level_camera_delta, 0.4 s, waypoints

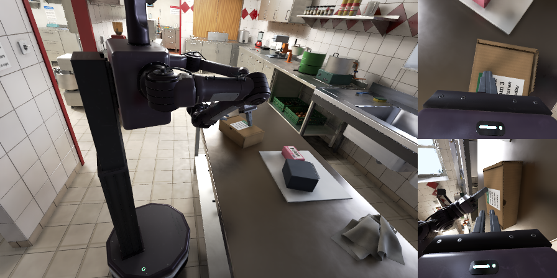R 127 447 924, 76 40 50, -34 91 -22, 10. L 287 514 997, 26 90 -34, -79 0 -61, 0. Base. Camera 604, 5 54 84, 100 -8 0

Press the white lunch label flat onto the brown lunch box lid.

R501500500 L493494512500500501500 B500500500
